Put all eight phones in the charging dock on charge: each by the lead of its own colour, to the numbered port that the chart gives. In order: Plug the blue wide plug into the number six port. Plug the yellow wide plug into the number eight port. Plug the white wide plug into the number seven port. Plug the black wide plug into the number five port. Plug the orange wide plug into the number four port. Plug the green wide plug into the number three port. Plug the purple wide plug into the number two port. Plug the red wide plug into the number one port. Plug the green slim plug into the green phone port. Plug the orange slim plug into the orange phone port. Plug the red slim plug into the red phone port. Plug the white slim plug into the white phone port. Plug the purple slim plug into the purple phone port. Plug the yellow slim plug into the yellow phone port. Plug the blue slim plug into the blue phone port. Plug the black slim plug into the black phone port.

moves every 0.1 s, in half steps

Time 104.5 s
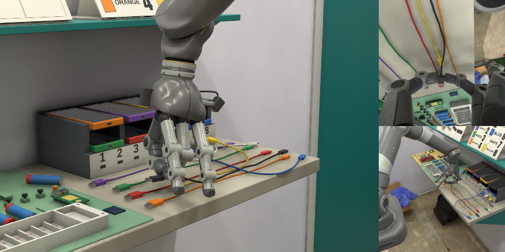C513 R488580511486598487543494410008t500483658i530604671m500514660r470610668e562457470

R501488558499566503500t500514492i500493504r500493504
R503486564501570502500i500494503r500492504
R508488570501572502500i500495503r500492504
R512492580502570504500
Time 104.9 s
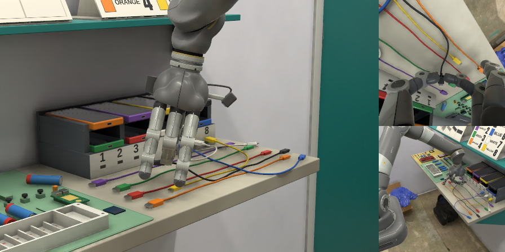C513 R488578526479598496490494401008t500483659i530597675m500514660r470600673e562457471

R524500596502564504500i500498501r500494503
R535506607501556502500
R534512605501544502500
R526518591501530502500
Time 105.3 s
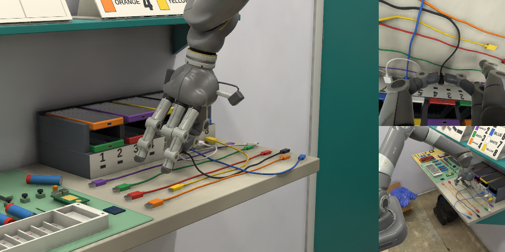C513 R494579549478597506449493414008t500483659i530595676m500514660r470595676e560460477

R514518568503516501500
R503516542502506499500
R497510519
R499504507
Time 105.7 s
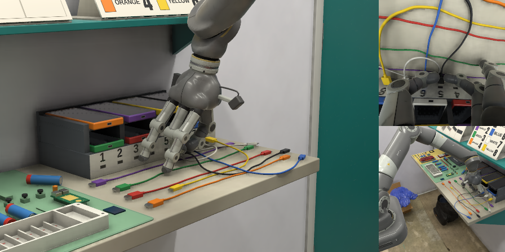C513 R496582559479597508442494418008t500483659i530595676m500514660r470595676e557464483

R500500500501500502500
hold
hold
hold
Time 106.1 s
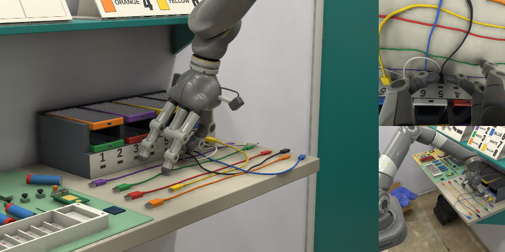C513 R496582559478597508442494419008t500483659i530595676m500514660r470595676e557464483

hold
R495500504502498499500
R491502508502496499500
R491502508
R494500507t500514490i500499500m500480488
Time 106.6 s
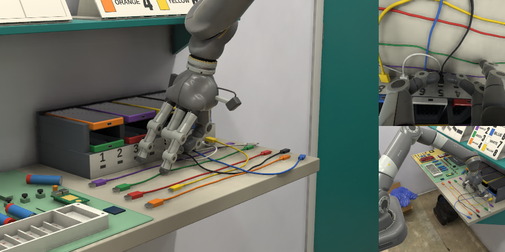C513 R494583561478597509444495417008t500483659i530595676m500514660r470595676e556465484

R495498504502500499500t500514491m500478487
R493500505506500498500
R493500505507500497500
R493500505506500498500
